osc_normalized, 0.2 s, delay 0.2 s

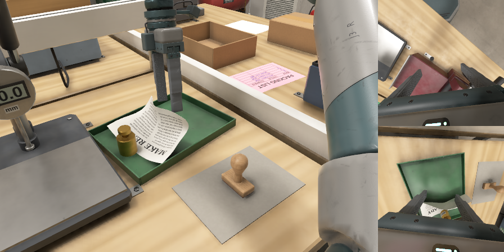R 372 -692 74, -7 22 -97, -55 80 23, 92. L 678 -79 245, 0 0 -100, 0 100 0, 128. Camera 213 -121 409, 16 -81 -57, -98 -17 -3

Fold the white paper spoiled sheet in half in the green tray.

[0.029, 0.041, 0.016, -0.068, 0.007, 0.066, -0.44, 0.000, 0.000, 0.000, 0.000, 0.000, 0.000, -1.00]
